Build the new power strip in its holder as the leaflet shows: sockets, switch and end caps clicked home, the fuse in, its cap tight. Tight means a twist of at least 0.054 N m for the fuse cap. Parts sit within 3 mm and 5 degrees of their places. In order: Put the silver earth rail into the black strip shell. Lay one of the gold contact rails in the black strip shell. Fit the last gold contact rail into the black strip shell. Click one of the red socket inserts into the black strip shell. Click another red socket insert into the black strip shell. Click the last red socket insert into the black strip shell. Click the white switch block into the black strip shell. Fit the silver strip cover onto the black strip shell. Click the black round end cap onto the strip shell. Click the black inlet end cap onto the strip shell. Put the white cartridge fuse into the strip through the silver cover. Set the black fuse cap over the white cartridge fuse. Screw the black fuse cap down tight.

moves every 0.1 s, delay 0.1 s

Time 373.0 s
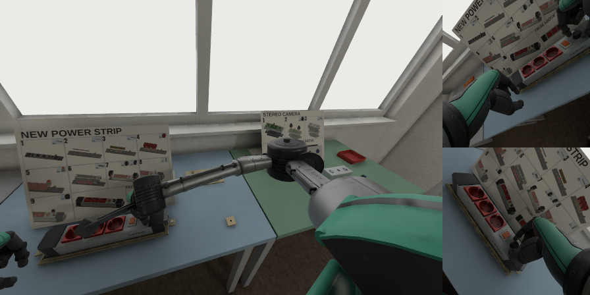C533 R450608316499600501434499576008t515531625i515563626m506544574r490540566l479539560e547554327 L405600278500600499531499405006t515469625i516438626m506457574r490460566l479461560e388548172

Ri500498499
Rt500506498i501492498m500500499r500500499l500500499
Rt501512496i502487496m500500497r500500497l500500497
Rt501517494i503481494l501500497
Rt501517494i503482493m500500497r500500497
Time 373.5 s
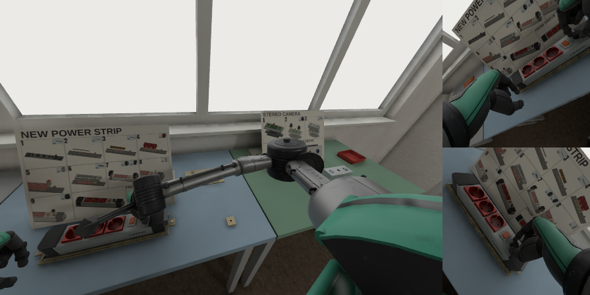C533 R450608316499600501434499576005t515533624i516561626m506544572r490540564l479539558e547554327 L405600278500600499531499405006t515469625i516438626m506457574r490460566l479461560e388548172

Rt501518494i503481493m500500497r500500497l501501498
Rm500500497l500500498
Ri503481493m500500497r500500497l500500498
Rt501519493m500500497r500500497l500500498
Rm500500497l500501498
R501499500500501500500i503480492m500500497r499501498l500501498
